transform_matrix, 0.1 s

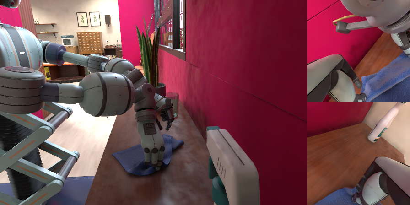R 635 -342 616, 1 4 -100, 15 -99 -4, 0, tips 15 36 125, 16 52 126, 7 45 63, -10 43 56. L 675 -174 661, 13 -7 -99, -86 48 -15, 5, tips 16 -32 123, 16 -59 123, 6 -44 73, -10 -40 65. Camera 616 -838 974, 3 95 -31, 100 -5 -4
right matrix: 0.989 0.149 0.008 0.635 0.149 -0.988 0.037 -0.342 0.013 -0.036 -0.999 0.616; gripper: 0.000; thumb: 0.015 0.036 0.125; index: 0.016 0.052 0.126; middle: 0.007 0.045 0.063; ring: -0.010 0.043 0.056
left matrix: -0.490 -0.862 0.132 0.675 -0.872 0.485 -0.073 -0.174 -0.001 -0.151 -0.989 0.661; gripper: 0.005; thumb: 0.016 -0.032 0.123; index: 0.016 -0.059 0.123; middle: 0.006 -0.044 0.073; ring: -0.010 -0.040 0.065

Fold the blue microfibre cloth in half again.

right matrix: 0.989 0.149 0.005 0.635 0.148 -0.988 0.033 -0.343 0.010 -0.032 -0.999 0.613; thumb: 0.017 0.057 0.117; index: 0.020 0.033 0.118; middle: 0.007 0.045 0.062
left matrix: -0.490 -0.861 0.133 0.676 -0.872 0.484 -0.074 -0.174 -0.001 -0.152 -0.988 0.661; gripper: 0.015; thumb: 0.015 -0.025 0.125; index: 0.015 -0.068 0.126; middle: 0.006 -0.044 0.075; ring: -0.011 -0.040 0.066
